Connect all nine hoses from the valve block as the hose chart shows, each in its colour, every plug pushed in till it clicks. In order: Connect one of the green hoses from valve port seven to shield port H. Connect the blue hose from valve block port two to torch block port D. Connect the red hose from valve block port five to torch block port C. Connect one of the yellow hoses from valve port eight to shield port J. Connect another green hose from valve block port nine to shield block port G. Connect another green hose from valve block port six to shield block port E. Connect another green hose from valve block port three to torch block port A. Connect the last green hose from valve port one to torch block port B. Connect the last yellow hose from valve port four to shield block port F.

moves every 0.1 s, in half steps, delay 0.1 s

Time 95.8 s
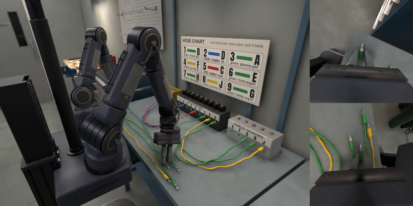C525 R507645405489590458411472464012e495518411 L417645550474594523566500575019e424516513

L504502492
L503504495
L501504496
L501504496499500498481
hold
hold
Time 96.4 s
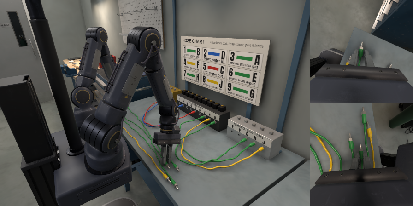C525 R507645405489590458411472464012e495518411 L418645549474594523567500575019e425516513

hold
hold
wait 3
R501480502e497488478 L503480501
R501458504e485476461 L507452502
R506436506 L511422503
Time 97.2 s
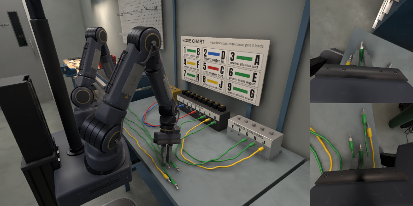C525 R507642406489590458411473464012e493515406 L419643549475594523567500575012e419513510

R516426509 L522408508
R537428521 L549420520
R554440530 L576446531499502503500
R562460534500490500500 L597470543499516503500
R561480530502480499500 L606484551500530500500
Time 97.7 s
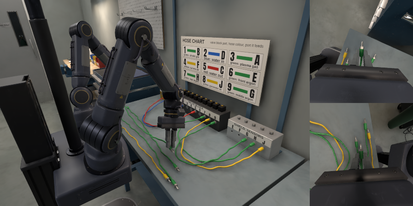C525 R514626410489590459411473464012e489511399 L429625553475594523567500574012e410509505

R554494522504472499500 L606494551501536497500
R551496521508468497500 L605496549501538497500
R548498524508466497500 L606496547502540499500e548528530
R547498526508466497500 L604494547502540499500
R547500528506466498500 L604496545500538500500
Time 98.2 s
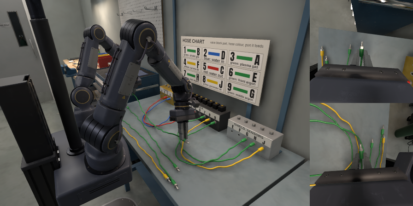C525 R530623418501592461424476440012e492513401 L460623567483594530588501547012e426516512

R549498528505466496500 L607496542499538498500
R549498526507466496500 L611496528501540497500
R550498523508466497500 L611496511502540499500
R548498524506466498500 L604496478502538499500
R547498526506466498500 L598496446500538500500
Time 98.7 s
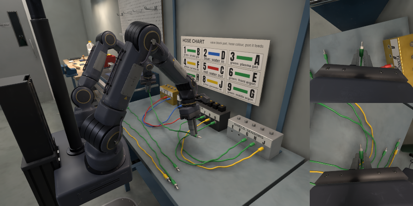C525 R544623426514594469446481418012e495515401 L489623574495594534599501513012e439525517

R544500525508466497500 L581496422500538500500
R544500525508466497500 L569494409500540500500
R544500525508468497500 L559494406499538498500
R546498523506468498500 L557492407499538498500
R549494520505466496500 L559492404500538500500e513498481
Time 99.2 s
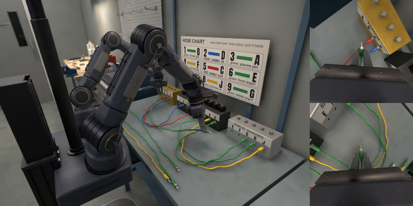C525 R555623432523595479470486405012e499517401 L508622555506594534598500481012e443524511

R554492516507466496500 L561494397500538500500
R552494510508466497500 L557500399500538500500
R547498503508466497500 L554504402498538501500
R544498494506466498500 L555504401498540501500
R542496486506468498500 L556504403499538498500
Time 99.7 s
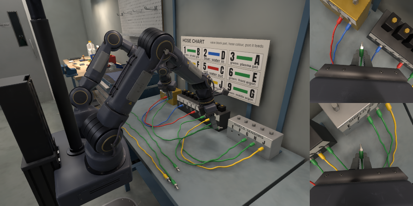C525 R570623435530595494504493400012e505521395 L525622527518594529584501445012e449524504

R540496474508468497500 L559506404499538498500
R537500466508468497500 L559512404500536500500
R535510471506466498500 L557520411500536500500
R530520488506466498500 L554526421499534498500
R520532508505468496500 L548532435499528498500e544538492
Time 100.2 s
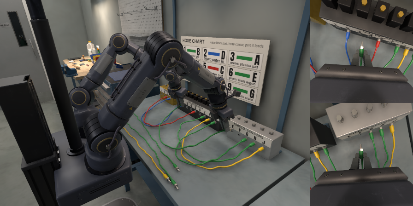C525 R580624429531595509534498406012e511525383 L541625502526594521561501420012e459529498

R508538525505472496500 L544534447500520500500
R500534532504482499500 L538532458500512500500
R496528531 L532528464
R496522527 L525520473
R494516521 L517514482
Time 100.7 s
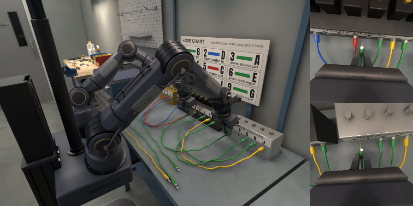C525 R582633435530594517549500413012e517531385 L551634489529594517550501413012e469538494

R496508512 L508508491
hold
L497498499
hold
hold
R499496503500498500500 L501494504
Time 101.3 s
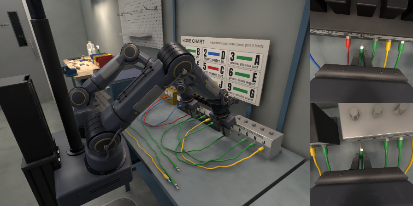C525 R582635438530594517549500413012e517531387 L553635487529594517550501413012e470539493

R499492504 L506492506
R503494508 L509494508
R505496509 L511496507
R510500509 L511496509
R509498508 L510498509
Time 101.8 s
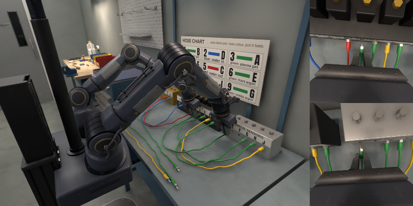C525 R584634439530594517550500413012e518532387 L556634489529594517550501413012e471541493

R506498504 L508498506499500498500
hold
hold
hold
R508498506 L511498507
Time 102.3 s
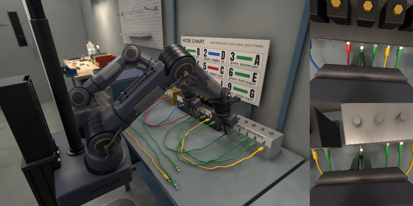C525 R584634440529594517550500413012e519533388 L557634490528594517550501414012e472542493

R516496511 L518498511
R519496513 L518496511
R519496513 L521496512
R519496513 L521496512
R514498510
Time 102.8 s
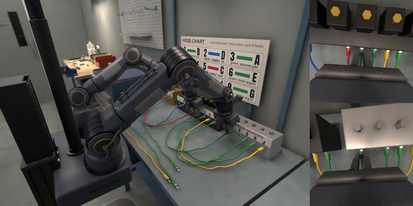C525 R587634441528595516549500413012e520536389 L559634491527595517550501414012e473545494

R509498508503500495500 L513496506
R506498504 L508496504
R500498500 L504496499
R496496499 L499496498
R495496497 L499496498
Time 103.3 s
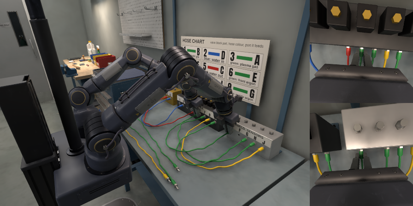C525 R587634441529594517549500413012e520535389 L559634491528595517550501414012e473544494

R496496499 L499494498
hold
hold
R496496499
R496496499500500500515 L499494498499500498514
R496496499500500500510 L499494498499500498510
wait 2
